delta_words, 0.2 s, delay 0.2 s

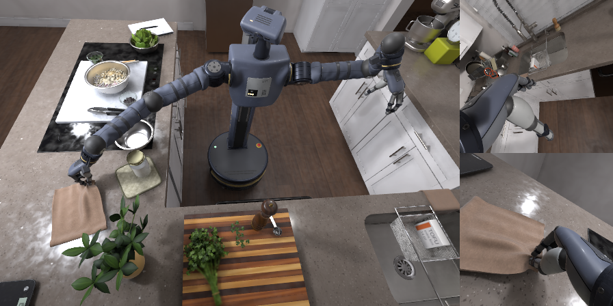R -552 920 393, 4 97 -24, -99 0 -16, 0, tips 15 38 125, 17 54 126, 6 45 63, -10 42 56, -22 42 51. L 664 620 666, 0 100 0, -50 0 87, 96, tips 15 12 123, 21 -106 124, 4 -106 125, -13 -107 122, -28 -104 102. Camera 965, 6 85 53, 100 -7 0

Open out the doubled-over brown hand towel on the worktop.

R left 9 away 10 cw 1t504536481i507466480m500500500r500501499l501499500 L right 0
